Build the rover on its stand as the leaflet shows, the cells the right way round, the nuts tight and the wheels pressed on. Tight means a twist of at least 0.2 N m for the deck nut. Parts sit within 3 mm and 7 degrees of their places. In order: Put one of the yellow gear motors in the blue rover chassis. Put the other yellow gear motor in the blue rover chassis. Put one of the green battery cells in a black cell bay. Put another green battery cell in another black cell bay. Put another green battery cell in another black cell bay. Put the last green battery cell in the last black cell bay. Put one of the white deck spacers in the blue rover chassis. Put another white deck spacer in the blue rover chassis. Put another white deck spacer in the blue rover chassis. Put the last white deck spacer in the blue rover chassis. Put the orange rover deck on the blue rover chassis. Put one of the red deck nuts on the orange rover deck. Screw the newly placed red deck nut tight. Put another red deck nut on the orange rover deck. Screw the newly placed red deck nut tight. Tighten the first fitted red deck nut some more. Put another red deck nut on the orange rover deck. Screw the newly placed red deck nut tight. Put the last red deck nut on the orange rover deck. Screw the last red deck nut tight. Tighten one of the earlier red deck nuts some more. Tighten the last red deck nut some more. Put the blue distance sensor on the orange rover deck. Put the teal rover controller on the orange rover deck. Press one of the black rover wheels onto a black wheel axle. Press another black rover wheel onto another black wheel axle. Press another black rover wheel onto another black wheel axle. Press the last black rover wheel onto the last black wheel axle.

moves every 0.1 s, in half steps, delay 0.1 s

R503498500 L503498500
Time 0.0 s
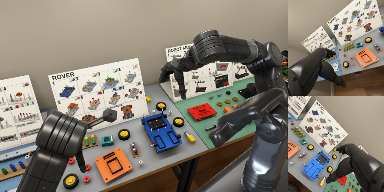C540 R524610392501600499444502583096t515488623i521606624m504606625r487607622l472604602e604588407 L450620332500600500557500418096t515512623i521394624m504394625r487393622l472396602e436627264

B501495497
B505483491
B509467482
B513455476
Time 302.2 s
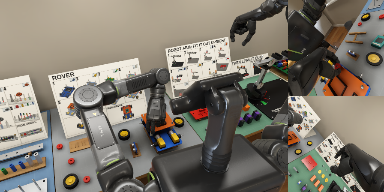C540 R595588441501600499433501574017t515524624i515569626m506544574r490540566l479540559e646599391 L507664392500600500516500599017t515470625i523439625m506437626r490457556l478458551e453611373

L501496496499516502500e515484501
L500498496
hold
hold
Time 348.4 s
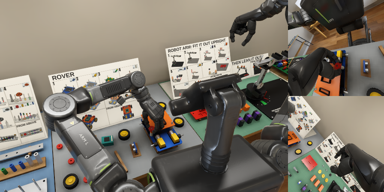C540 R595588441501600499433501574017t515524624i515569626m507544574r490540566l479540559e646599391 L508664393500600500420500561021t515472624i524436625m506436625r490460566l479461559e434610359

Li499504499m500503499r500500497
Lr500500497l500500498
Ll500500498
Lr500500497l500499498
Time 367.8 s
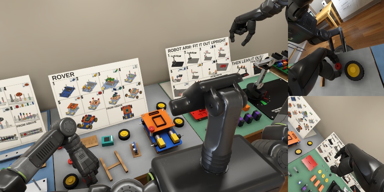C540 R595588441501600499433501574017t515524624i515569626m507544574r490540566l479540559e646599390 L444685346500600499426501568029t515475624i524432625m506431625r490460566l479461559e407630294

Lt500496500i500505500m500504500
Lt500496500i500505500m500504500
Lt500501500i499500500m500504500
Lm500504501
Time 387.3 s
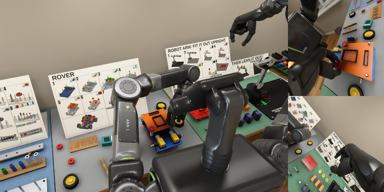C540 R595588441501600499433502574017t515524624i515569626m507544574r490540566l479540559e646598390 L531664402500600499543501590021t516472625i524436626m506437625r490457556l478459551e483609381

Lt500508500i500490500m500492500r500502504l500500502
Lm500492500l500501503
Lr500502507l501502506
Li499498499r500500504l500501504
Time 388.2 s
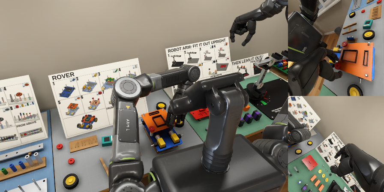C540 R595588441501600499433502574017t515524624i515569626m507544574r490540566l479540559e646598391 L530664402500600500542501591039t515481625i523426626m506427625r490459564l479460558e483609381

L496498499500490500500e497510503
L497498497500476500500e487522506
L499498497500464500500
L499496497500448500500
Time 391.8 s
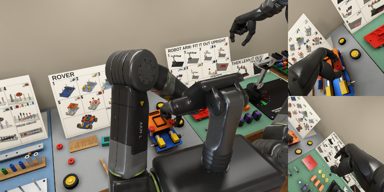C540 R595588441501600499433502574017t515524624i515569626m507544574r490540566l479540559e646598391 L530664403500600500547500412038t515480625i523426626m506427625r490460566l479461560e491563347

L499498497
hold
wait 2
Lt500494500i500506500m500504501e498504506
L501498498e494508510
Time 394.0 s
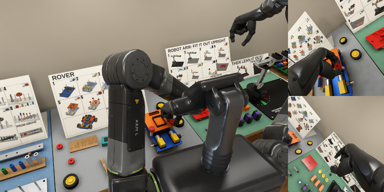C540 R595588441501600499433502574017t515524624i515569626m507544574r490540566l479540559e646598391 L530664403500600500550500413018t515472625i524439626m506438625r491460560l479460555e487567352

L499498497500548500500t501491497i499507498m500505498r499499498l500499498e411542532
L499498497500564500500t501489497i499508498e395550528
L499498497500576500500t501488497m499506498l500499499
L500498496501580498500t501492498i499506498m499504498r500499499l500499499
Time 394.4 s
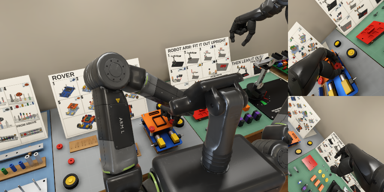C540 R595588441501600499433502574017t515524624i515569626m507544574r490540566l479540559e646599391 L530664403499600500520500402018t515471624i524439626m507438625r490459558l479459552e471573357

L500498496501580498500t501491498
L499498497500578500500t501490497i498507498m500505498r500499499l500499499e428532492
L499498497500578500500t501489497i498508498r500499499
L500498496500578500500t501488497
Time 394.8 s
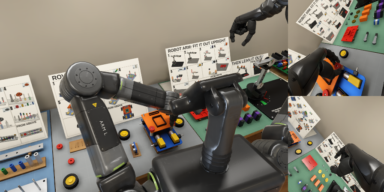C540 R595588441501600499433502574017t515524624i515569626m507544574r490540566l479540559e646599391 L531664403499600501467500406018t515471624i524439626m506438625r490458557l478458551e455581356

L500498496501578498500r500499499
L499498497501574498500e445576515
L497498497500574500500
L497498497500576500500
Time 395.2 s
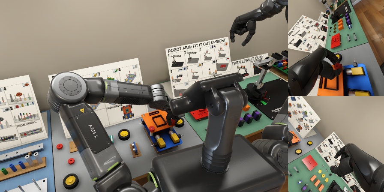C540 R595588441501600499433502574017t515524624i515569626m507544574r490540566l479540559e646599391 L531664403500600501425501434018t515471624i524439626m506438625r490457556l478458551e444591357

L500498496500580500500
L499498497500582500500
L499498497500582500500
L499498497500582500500
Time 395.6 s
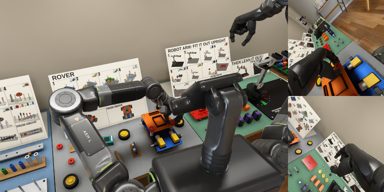C540 R595588441501600499433502574017t515524624i515569626m507544574r490540566l479540559e646599391 L531664402500600500402500480018t515471624i524439626m506438625r490457556l478458551e438609363

L499498497500580500500e542544542
L499498497500582500500
L498498499500580500500
L498498499502580501500e563518537
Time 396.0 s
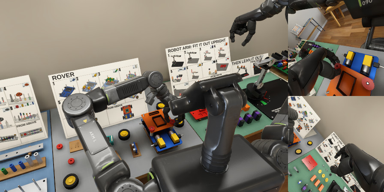C540 R595588441501600499433502574017t515524624i515569626m507544574r490540566l479540559e646599391 L531664402500600500406501534018t515471624i524439626m506438625r490457556l478458551e445619371

L499498497502580501500
L497498497502580501500e569498531
L496500499499580502500e571492527
L496498499501580503500
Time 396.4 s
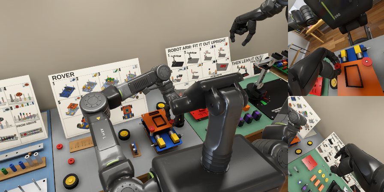C540 R595588441501600499433502574017t515524624i515569626m507544574r490540566l479540559e646599391 L531664402501600500437501578018t515471624i524439626m506438625r490457556l478458551e457623377

L497498497501580503500
L497498497500578500500e567482515
L498498499500576500500e565470510
L499496497502566501500
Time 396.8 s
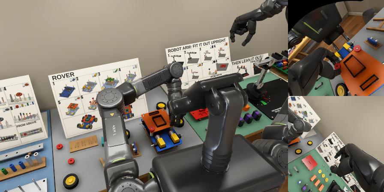C540 R595588441501600499433502574017t515524624i515569626m507544574r490540566l479540559e646599391 L530664401500600499486501599017t515471624i524439626m506438625r490457556l478458551e470621382

L499498497502554501500t501490497m500504498e542476503
L499496497500538500500e530472499
L499496497499524502500
L499496497500512500500e513486499
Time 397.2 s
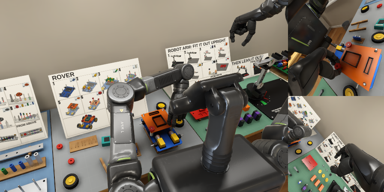C540 R595588441501600499433502574017t515524624i515569626m507544574r490540566l479540559e646599391 L530664401500600499524501597018t515471624i524439626m506438625r490457556l478458551e478615382

L499498497
hold
hold
hold
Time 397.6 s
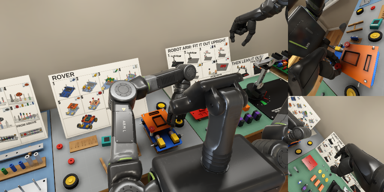C540 R595588441501600499433502574017t515524624i515569626m507544574r490540566l479540559e646599391 L530664401500600499530501596018t515471624i524439626m506438625r490457556l478458551e479613382

hold
hold
L499496497
hold
Lt499489497m501503499
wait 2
Lt500493498i499505498m500503499
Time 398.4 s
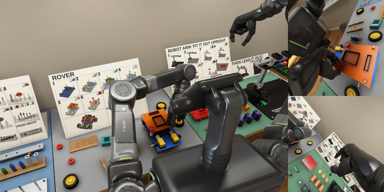C540 R595588441501600499433502574017t515524624i515569626m507544574r490540566l479540559e646599391 L530664402500600499529501596018t514471624i524439626m507438625r490457556l478458551e479613382

Lt501498500i500501500m500501500
L498496495t501501500i500499500m499500500
Lt501501500i500498500m500499500
Lt500502500i500498500m500498500
Lt500502500i500497500m500497500
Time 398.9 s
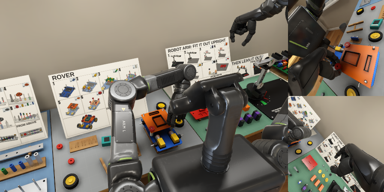C540 R595588441501600499433502574017t515524624i515569626m507544574r490540566l479540559e646599391 L530663401500600499529501596022t515474625i524438626m506437625r490457556l478458551e479613382

Lt500505500i500492500m500493500r500501502l500501501
Lt500508500i500489500m500491500r500501504l500502503
Lt500505500r500502507l501502506
Lt500502500l500501503
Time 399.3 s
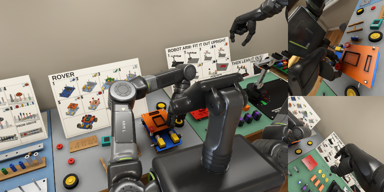C540 R595588441501600499433502574017t515524624i515569626m507544574r490540566l479540559e646599391 L530663401500600499529501596036t515480625i524429626m507429626r490458558l478459553e479613382

Lr500501503l500500502
Li500500499r500500502l500500502
Lr500500502
hold
Lr500500502l500500502
L499498497502492501500r500500502l501501502
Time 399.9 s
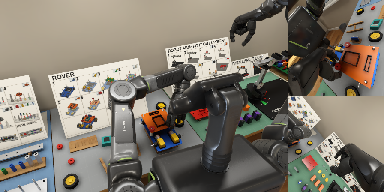C540 R595588441501600499433502574017t515524624i515569626m507544574r490540566l479540559e646599391 L530663401500600499529501596039t515480625i524426625m507427626r490460564l478460558e479613382

L499498497502482501500
L498496499500468500500
L498496499500456500500
L499494497500440500500e466496493
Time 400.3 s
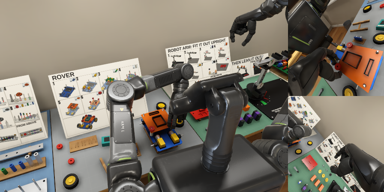C540 R595588441501600499433502574017t515524624i515569626m507544574r490540566l479540559e646599391 L530663401500600500515500599039t515480625i524426625m507427626r490460566l479461559e477614381

L501490496500428500500
L499486497501416498500e438488483
L499486497501408498500
L497490497501402498500e416504472
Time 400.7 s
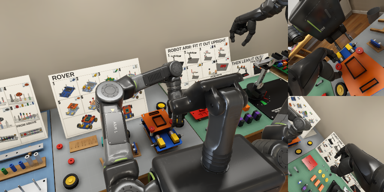C540 R595588441501600499433502574017t515524624i515569626m507544574r490540566l479540559e646599391 L531662401500600500465500594039t515480625i524426625m507427626r490460566l479461559e468613379

L499492497501402498500
L499494497501402498500
L501498498501402498500e429474456
L501498498503404499500
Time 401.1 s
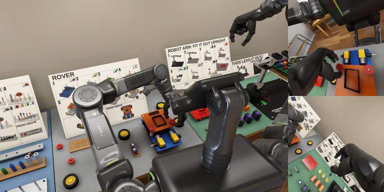C540 R595588441501600499433502574017t515524624i515569626m507544574r490540566l479540559e647598390 L531661402500600500415500552039t515480625i524426625m507427626r490460566l479461559e452612373

L501498498502404501500e451442445
L499496497503402499500e471420442
L499498497501402498500
L500498496501402498500e533372438
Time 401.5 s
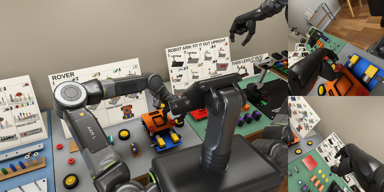C540 R595588441501600499433502574017t515524624i515569626m507544574r490540566l479540559e646599391 L531661402500600500401500489039t515480625i524426625m507427626r490460566l479461559e443601363

L503498497500402500500
L503498497502406501500e655322416
L499498497502410501500
L494496500502432501500
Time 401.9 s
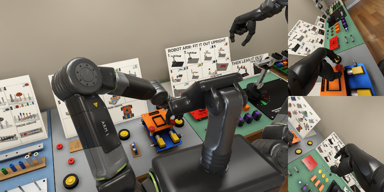C540 R595588441501600499433502574017t515524624i515569626m507544574r490540566l479540559e646599391 L532661402500600500427500431039t515480625i524426625m507427626r490460566l479461559e457573350

L496496500503458499500
L496500500501474498500
L494500498500478500500e555488480
L497500497499478502500e530494490
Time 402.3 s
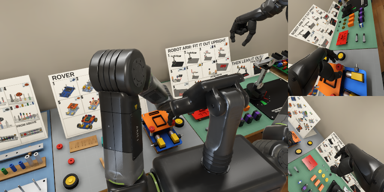C540 R595588441501600499433501574017t515524624i515569626m507544574r490540566l479540559e646599391 L531661403500600501449501414039t515480625i524426625m507427626r490460566l479461559e485558337

L501498496499480502500e511498498
L501498498500478500500e506500502
L500498500501478498500e506500500
L498500499501474498500e513500501
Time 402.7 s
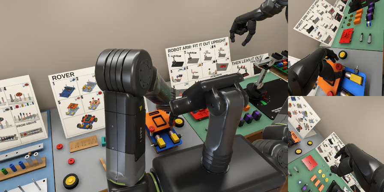C540 R595588441501600499433502574017t515524624i515569626m507544574r490540566l479540559e646599391 L531661403499600500463500407039t515480625i524426625m507427626r490460566l479461559e488557336

L498504499500452500500e515504506
L499506497502426501500e515510523
L501510498502414501500e511520538
L501510498503418499500e509526549
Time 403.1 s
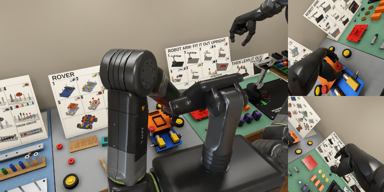C540 R595588441501600499433502574017t515524624i515569626m507544574r490540566l479540559e646599391 L530662403499600501500501400039t515480625i524426625m507427626r490460566l479461559e491558337

L499510497500430500500e504530551
L499504497500444500500e501528548
L499498497500460500500e499522536
L499498497500472500500
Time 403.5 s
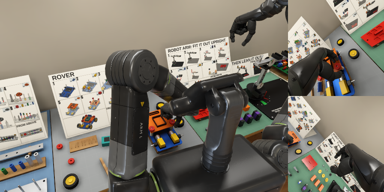C540 R595588441501600499433502574017t515524624i515569626m507544574r490540566l479540559e646599391 L530664403500600501543501410039t515480625i524426625m507427626r490460566l479461559e491563346

Le501510513
L499498497
L499498497500500500500
hold
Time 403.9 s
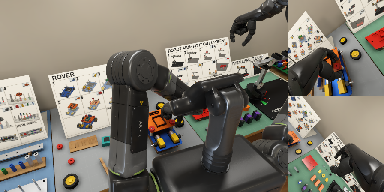C540 R595588441501600499433502574017t515524624i515569626m507544574r490540566l479540559e646599391 L530664403499600501551501414039t515480625i524426625m507427626r490460566l479461559e491565350

hold
Lt500494500i500504501m500506500
hold
Li500505500m500506500
Lt500495500i500507500m500506500
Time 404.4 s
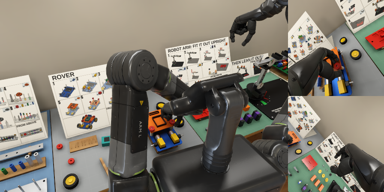C540 R595588441501600499433502574017t515524624i515569626m507544574r490540566l479540559e646599391 L530664403499600501551501414030t515475625i524429626m507432626r490460566l479461559e491565350

Lt500495500i500507500m500506500
Lt500495500i500506500m500506500
Lt500495500i499507500m500501500
Lt500500499i500507500m500500499
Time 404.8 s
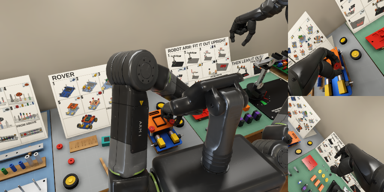C540 R595588441501600499433502574017t515524624i515569626m507544574r490540566l479540559e646599391 L530664403499600501551501414020t515472625i524437626m507436626r490460566l479461559e491565350

Lt500498499i500502499m500503498
Lt500493498i499503498m499506498r500500499
Lt501489498i499503498m499507498r500500497l500500497
Li499504499
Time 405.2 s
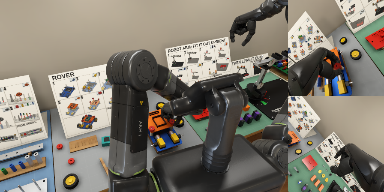C540 R595588441501600499433502574017t515524624i515569626m507544574r490540566l479540559e646599391 L530664403499600501551501414019t515471624i524439625m506437626r490460566l479461559e491565350

Lm500506498r500500497
Lr500500497l501500497
L497498497500502500500m500507498
L497496497500510500500i499505498r500500497e483504506
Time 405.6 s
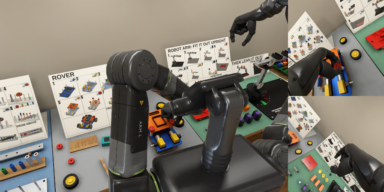C540 R595588441501600499433502574017t515524624i515569626m507544574r490540566l479540559e646599391 L530664403499600501551501414018t515470625i524439626m506436626r490460562l479461555e491565350

L497496497500522500500t500490497r500500497l500500498e460512515
L499498497500534500500l500500498e434524526
L501498498500548500500t499489497i499506498m500507497r500499497l500499498e410538534
L500496496500564500500t499488497e384554539
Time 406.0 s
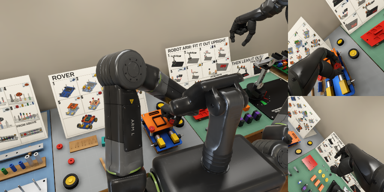C540 R595588441501600499433502574017t515524624i515569626m507544574r490540566l479540559e646599391 L530664403499600501536501407018t516470624i524439625m506437626r491460559l479461553e484567352

L499496497501574498500l500499499e376562532
L499496497501580498500r499499499l500499499
L499498497500580500500m500507497
L499498497500580500500r499499499l500499499
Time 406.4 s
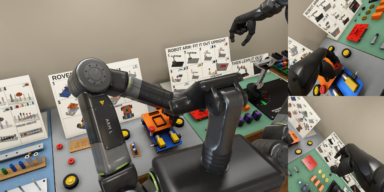C540 R595588441501600499433502574017t515524624i515569626m507544574r490540566l479540559e646598391 L531664403499600501486501401017t516471625i524439625m506437626r490459557l479459551e462578358

L499498497500578500500e435536490
L497496497501578498500
L497496497500576500500
L498496499500576500500e442578516
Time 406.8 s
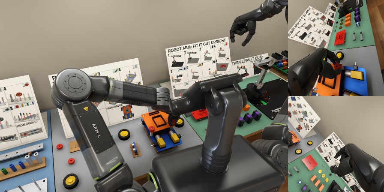C540 R595588441501600499433502574017t515524624i515569626m507544574r490540566l479540559e646599391 L531664403500600501438500421017t516471625i524440625m506437626r490458556l478459551e449585356

L498498499500578500500
L496498499501580498500t498487497r500499499
L496496499500580500500
L497496497500580500500
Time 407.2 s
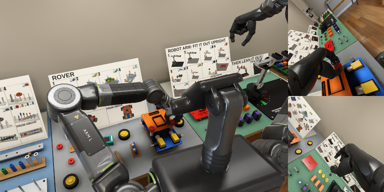C540 R595588441501600499433502574017t515524624i515569626m507544574r490540566l479540559e646599391 L531664402500600501407500462017t516471625i524439625m506437626r490458556l478459551e439601360

L500498496500582500500
L500498496500582500500e532558540
L499498497500582500500
L500498496499582502500
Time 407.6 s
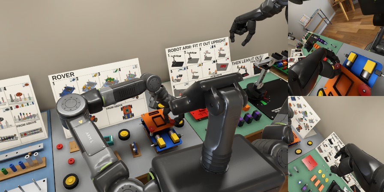C540 R595588441501600499433502574017t515524624i516569626m507544574r490540566l479540559e646599391 L531664402500600501401500515017t515470625i524439625m506437626r490457555l478459551e440616367

L500498496499582502500e559526542
L501498496499580502500
L501498496499580502500
L501498496499582502500e575498533
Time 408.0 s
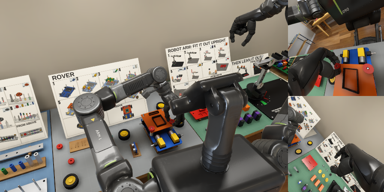C540 R595588441501600499433502574017t515524624i515569626m507544574r490540566l479540559e646599391 L531664402501600500423500564017t515471625i524440625m506437626r490457555l478459551e451622374

L500498496499582502500
L500496496499582502500e574488524
L500498496499580502500
L500498494501582503500e570476514
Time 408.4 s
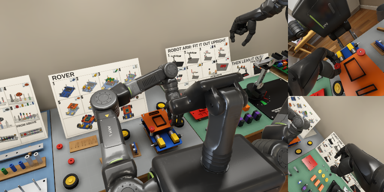C540 R595588441501600499433502574017t515524624i515569626m507544574r490540566l479540559e646599391 L530664402501600499467501595017t515471625i524440625m506438625r490457555l478459551e464622380

L500498494501578503500e563470509
L500496496501568503500
L499498497501554503500t500486496i499504499m500505499e542476503
L499496497501538503500e531470497
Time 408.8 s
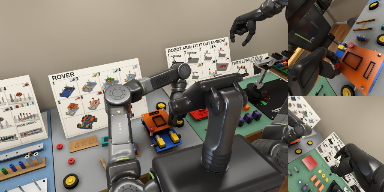C540 R595588441501600499433502574017t515524624i515569626m507544574r490540566l479540559e646599391 L530664402501600499515501599017t515471625i524440625m506438625r490457555l478459551e475618382

L500498496501524503500
L498498495499512502500t499488496
Lt499487496e508494501
Lm500505498
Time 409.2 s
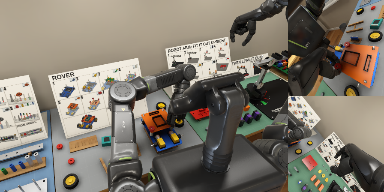C540 R595588441501600499433502574017t515524624i515569626m507544574r490540566l479540559e646598390 L530664402500600499530501596018t515471625i524440625m507438626r490457555l478459551e479615382

hold
Lt500486496
L500498496502500501500t500487496
Lt500486496
